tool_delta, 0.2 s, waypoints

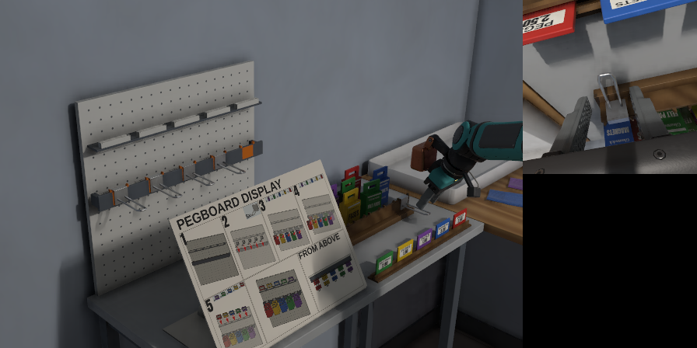R 432 785 1642, -34 87 35, -72 0 -70, 44. Camera 1672, 0 40 92, 100 0 0

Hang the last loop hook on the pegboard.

R500500534500500500500
